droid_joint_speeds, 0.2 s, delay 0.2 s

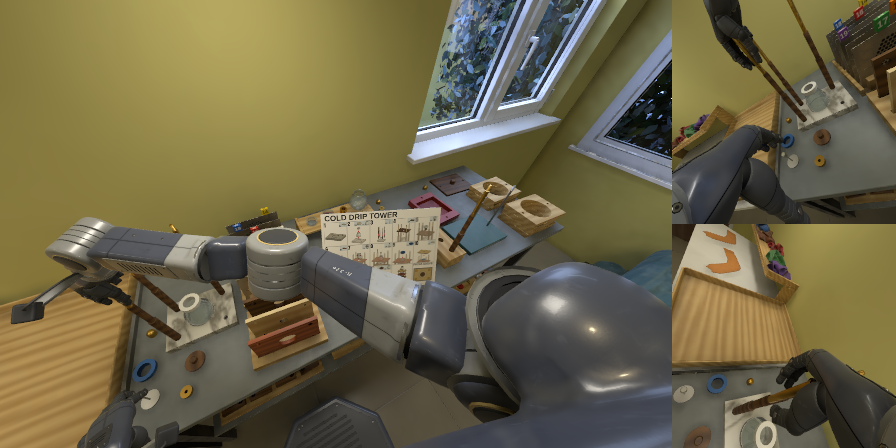R joints -38 82 -65 21 60 -56 6, 532 313 296, -1 -2 -100, 62 78 -2, 29, tips 15 25 124, 24 69 125, 6 69 125, -10 41 64, -22 39 58. L joints 69 -40 -16 133 21 -62 -48, 298 297 175, 12 3 -99, -95 -28 -13, 96, tips 15 12 123, 21 -106 124, 4 -106 125, -13 -107 122, -28 -104 102. Torso joints 681. Base. Head -26 46. Camera 106 -34 784, 63 -30 -72, -44 -90 0

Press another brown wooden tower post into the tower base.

[0.03, 0.16, 0.05, 0.08, -0.01, -0.21, 0.03, 0.69, 0.000, 0.000, 0.000, 0.000, 0.000, 0.000, 0.000, 0.000, 0.000, 0.000, 0.000, 0.000, 0.000, 0.000, 0.000, 0.00, -0.01, 0.01, 0.00, 0.01, 0.00, -0.01, 0.00, 0.000, 0.000, 0.000, 0.000, 0.000, 0.000, 0.000, 0.000, 0.000, 0.000, 0.000, 0.000, 0.000, 0.000, 0.000, 0.000, 0.000, 0.000, 0.00, 0.00, 0.00]
